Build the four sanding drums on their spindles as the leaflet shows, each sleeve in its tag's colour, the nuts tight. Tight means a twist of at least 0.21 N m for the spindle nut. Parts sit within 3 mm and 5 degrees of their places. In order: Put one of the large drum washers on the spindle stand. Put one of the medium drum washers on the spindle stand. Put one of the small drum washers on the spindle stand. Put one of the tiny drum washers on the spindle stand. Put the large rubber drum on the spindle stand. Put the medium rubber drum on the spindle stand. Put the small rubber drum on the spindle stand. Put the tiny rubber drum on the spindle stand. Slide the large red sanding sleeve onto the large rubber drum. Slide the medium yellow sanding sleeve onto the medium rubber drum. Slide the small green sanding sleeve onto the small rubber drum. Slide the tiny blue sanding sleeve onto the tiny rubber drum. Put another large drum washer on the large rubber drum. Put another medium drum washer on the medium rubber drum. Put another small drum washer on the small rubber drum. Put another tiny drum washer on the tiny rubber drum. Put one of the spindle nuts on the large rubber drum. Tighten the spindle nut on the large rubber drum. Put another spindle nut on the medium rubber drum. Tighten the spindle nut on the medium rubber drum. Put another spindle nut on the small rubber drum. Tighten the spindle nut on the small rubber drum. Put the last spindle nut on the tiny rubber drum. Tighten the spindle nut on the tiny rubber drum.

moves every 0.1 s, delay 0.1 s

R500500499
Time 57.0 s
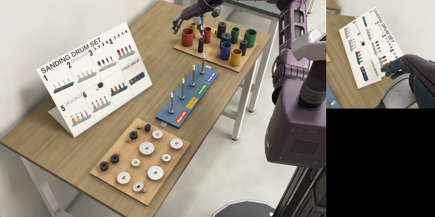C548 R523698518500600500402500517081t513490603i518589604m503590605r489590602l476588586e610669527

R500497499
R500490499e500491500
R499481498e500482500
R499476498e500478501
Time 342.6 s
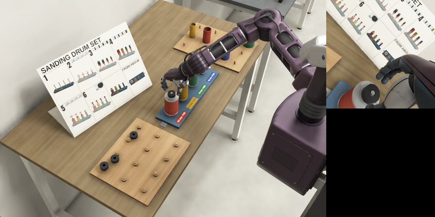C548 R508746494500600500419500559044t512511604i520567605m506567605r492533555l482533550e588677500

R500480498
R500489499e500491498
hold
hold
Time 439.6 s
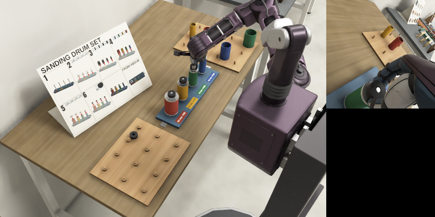C548 R532752533499600499517501598025t512521604i520558605m505558605r491536547l482535542e586674520

Rt502510498i499495499m500496499
Rt500499500i500501500m500501500
Rt500498500i500502500m500502500
Rt500496500i500504500m500504500
Rt501494500i500506500m500506500r500499502l500499502
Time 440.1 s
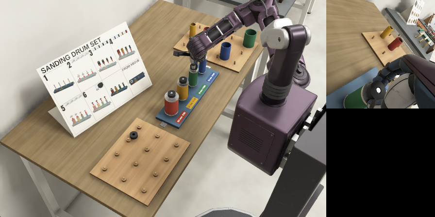C548 R532751533500600500517500598029t511518605i520560605m505559605r491536547l482535542e586674520

Ri500505500
Rt501497500m500503500r500498505l501498505
Rt501500500r500500504l500500503
R500500498500487500500t500501500r500500503l500499502
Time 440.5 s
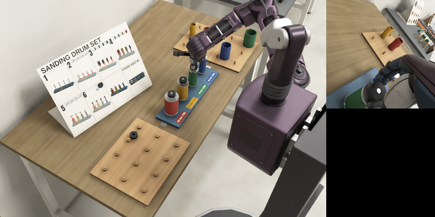C548 R532751533500600500517500598039t512513605i520565605m505565605r491535550l482534545e586674520

R500500498500468500500r500500502l500500501e526497501
R500499498500453500500l500500501e545508502
R501499498499449500500r500500502l500500501e556523501
R501500499500448500500l500500501e557532498
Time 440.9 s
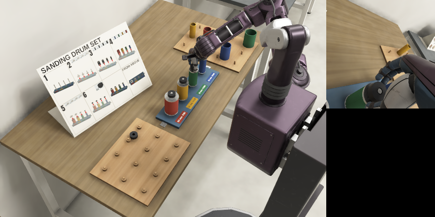C548 R531752533500600500472500596039t513514605i520565605m505565605r491535553l482533548e595675520

R501499500500448501500r500500501l501500501e551527494
R500499500500450501500l501500501
R500499499500454501500r500499501
R500499499500457501500l500500501
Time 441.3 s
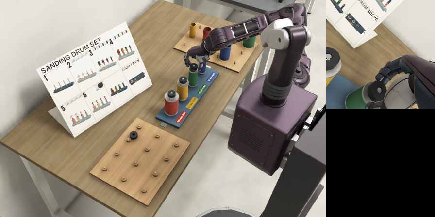C548 R532752533501600500416501555039t513514605i520565605m505565605r491535555l482533549e614684519

R500499500500460501500
R499499501500463501500
R499500500500462500500
R499500499500459500500e486506504
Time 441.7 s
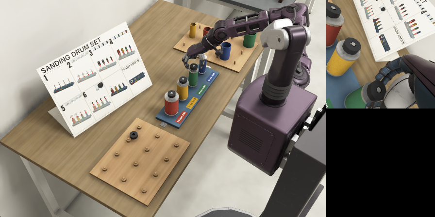C548 R532752533501600500400501509039t513514605i520565605m505565605r491534555l482533550e615684518

R499499498500455501500
R499499498500452501500
R499500498500449500500
R499499498500448500500e457507505
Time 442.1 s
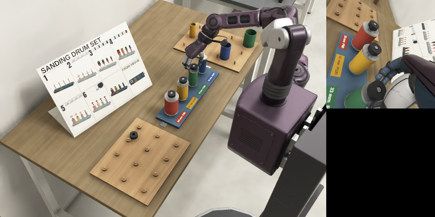C548 R532752533500600500418500443039t513514605i520565605m505565605r491534555l482533550e608687520

R499499498500451500500
R500499498500468500500
R500500499500487499500
hold
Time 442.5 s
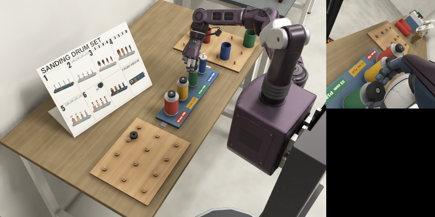C548 R531752533499600499459499409039t513514605i520565605m505565605r491534555l482533550e592690522

R501499499
hold
Rt500505500i500495500m500496500
hold
Rt500505500i500495500m500496500
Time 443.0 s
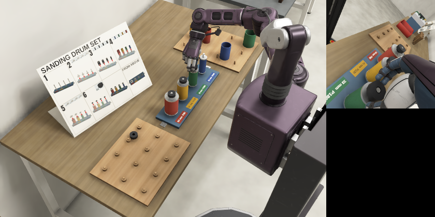C548 R532751533500600500460500408037t513515605i520564605m505564605r491534555l482533550e591690522

Rt500504500i500495500m500496500
Rt500504500i500495500m500496500
Rt500499500i500499500m500496500
Rt500506498i499497499m500498499r500500499
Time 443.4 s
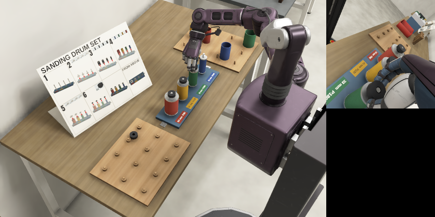C548 R532751533500600500460500408027t513519605i520559606m505559605r491534555l482533550e591690522

Rt501514496i499494498m500496498r500500497l501500498
Rt501517496i499492498m500495498
Rt501514496
R500499498500512500500t501514497i499492498r500500498l500500498
R500499498501534500500r500500498e532495500
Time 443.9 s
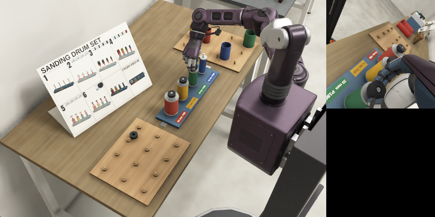C548 R532752533500600500460500408025t513521604i520559605m505558605r491534553l482533548e591690522

R501499499501551500500r500500498l500500498
R501500499500558500500
R500500499500554501500t503516496i499491498m499493498r500500498l501501498
R500500499500547501500t504518495i499490498m499492498e527487493
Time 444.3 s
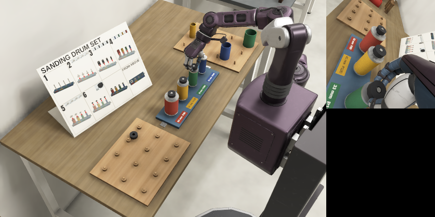C548 R532752533501600500415501447025t511521604i520558605m505558605r492534551l482533546e606688521

R500500499500540501500t504520494i498489497m500491497r500501498l500501498
R500500498500538500500r500501498e513490496
R499500498500536500500e511501497
R499500498500537500500r500501499l500501499e506509499
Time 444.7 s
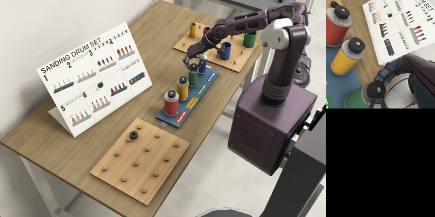C548 R532752533501600500400501504024t512521604i520558605m505558605r492534549l482534544e615683519

R500500498500539500500
R499500499500545500500
R499500499500550500500
R499500499500555500500r500501499
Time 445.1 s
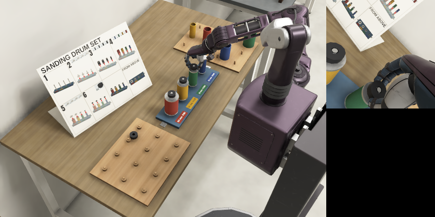C548 R532752533500600500413500549024t512521604i520558605m505558605r492535548l482535543e615686518

R499500499500559499500e458497508
R498501498500560499500e443480506
R498500498500558499500e432459499
R500499499501539498500e449464495
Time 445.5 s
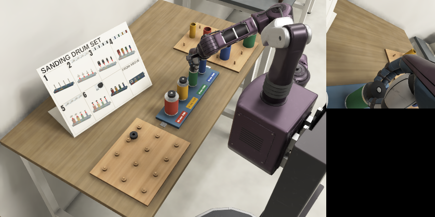C548 R532752533499600499481501598024t511521604i520558605m505558605r492536547l482535543e600684521

R500499500501518498500t506519494
hold
hold
hold
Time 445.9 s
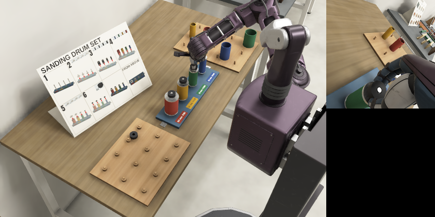C548 R532752533499600500515500599025t512521604i520558605m505558605r492536547l482535543e587675520

R499499499t502511498i499494499m500495499
Rt500501500i500499500m500499500
Rt499498500i500502500m500502500
Rt500497500i500504500m500504500
Rt500494500i500506500m500507500r500500501l500500501
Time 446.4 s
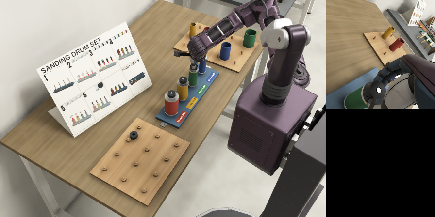C548 R532752533500600500515500599027t512519605i520559605m505558605r492536547l482535543e587675520

Rm500507500r500499503l500498502
Rt501497500m500503500l501498505
Rr500498505l500499503
R500500499500490500500m500499500r500500504l501498503
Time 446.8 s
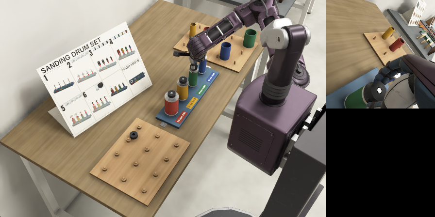C548 R532752533500600500515500599038t512514605i520564605m505565605r492535549l482534544e587675520

R500500499500469500500r500500503l500499502
R501500498500450500500r500500503l501499502e549511502
R501499498500443501500e558523499
R501499499500442501500l500500501e558528496
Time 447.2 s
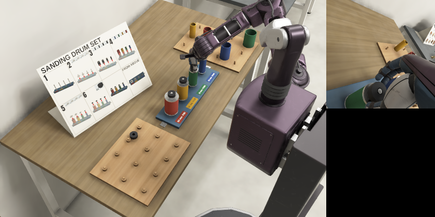C548 R531752533500600499488501599039t513514605i520565605m505565605r492535553l482532548e596676521

R501499499500443501500l500500501
R501499500501447501500r500500501
R499499499500455501500
R499499500500461501500
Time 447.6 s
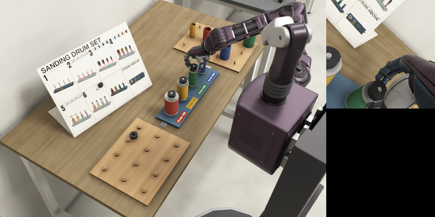C548 R532752533501600499416501554038t513514605i520565605m505565605r492534555l482532550e614683519

R499499500500464501500
R499499500500464501500
R499499499500463500500
R499499499500462500500
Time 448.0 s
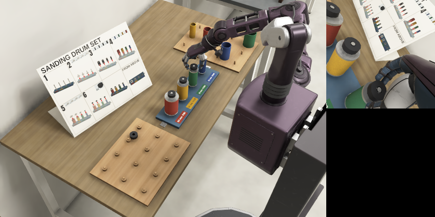C548 R532752533501600500400501504038t513514605i520565605m505565605r492534556l482532550e614682519

R499499498500455500500
R499499498500448501500
R499500498499442501500
R499500498499443501500e451507504
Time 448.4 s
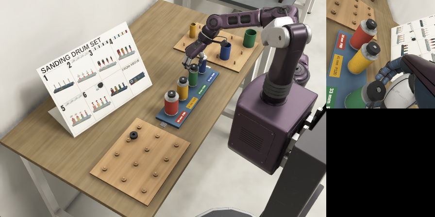C548 R532752533501600500416501446038t513514605i520565605m505565605r492534556l482532550e606688521

R499499498500462500500
R500498499501484500500
hold
hold
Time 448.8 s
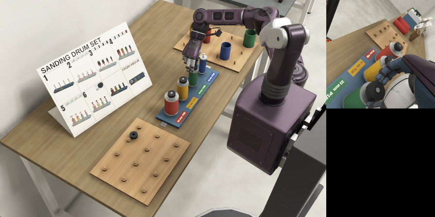C548 R531752533499600499456499410038t513514605i520565605m505565605r492534556l482532550e593689522

R500500499
hold
hold
hold
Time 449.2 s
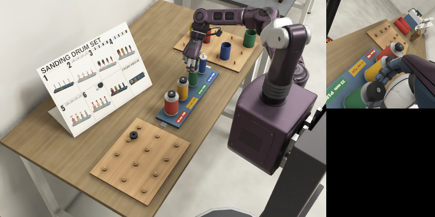C548 R532752533500600500456500410038t513514605i520565605m505565605r492534556l482532550e593689522

R500500498
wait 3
R500499499t500511500i500489500m500490500
Rt500512500i500488500m500488500
Rt500505500i500496500m500496500
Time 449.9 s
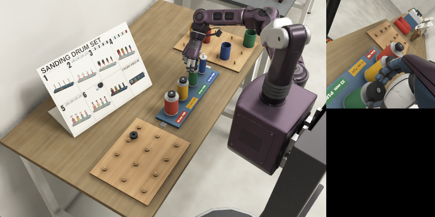C548 R532752533500600500456500410035t513516605i520563606m505563605r492534556l482532550e592690522

Rt501511497i499497498m500498498r500500499l500501499
Rt502524491i498491496m499492495r500500497l500500498
Rt504533486i498486495m499487494l501500498
R499499498500510500500t503531487l501500498
